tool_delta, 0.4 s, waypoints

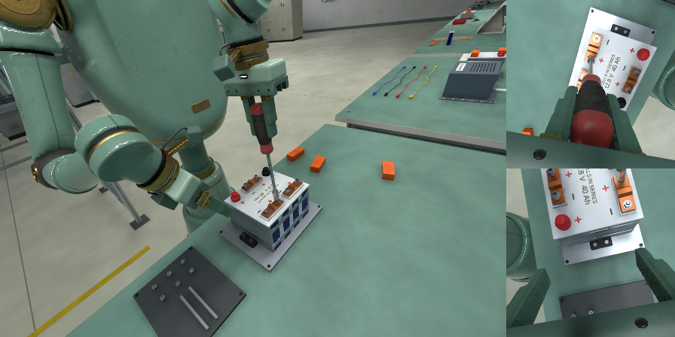R -137 304 346, 34 86 37, 73 0 -68, 94. L -8 192 409, 6 100 -5, -79 8 61, 29. Base. Camera 504, -9 57 82, 99 15 0

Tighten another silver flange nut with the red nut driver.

L499499503500500500490
